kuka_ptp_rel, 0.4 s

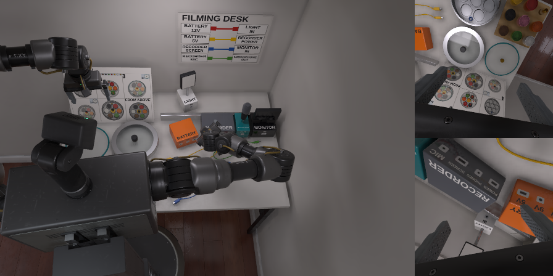R joints 9 76 -46 124 -13 -51 48, 450 -451 149, 67 -10 -73, -44 74 -51, 110. L joints 131 2 -106 98 -69 39 -172, 457 10 474, 0 0 -100, 0 100 0, 110. Torso joints 941. Base. Camera -264 -221 1381, 47 -16 -87, -18 -98 8

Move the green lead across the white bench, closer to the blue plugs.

R: PTP_REL {A1 1.37, A2 1.98, A3 -3.04, A4 -0.43, A5 -1.41, A6 1.20, A7 -1.15}
L: PTP_REL {A1 -0.04, A2 0.01, A3 0.00, A4 0.05, A5 0.02, A6 -0.06, A7 0.04}
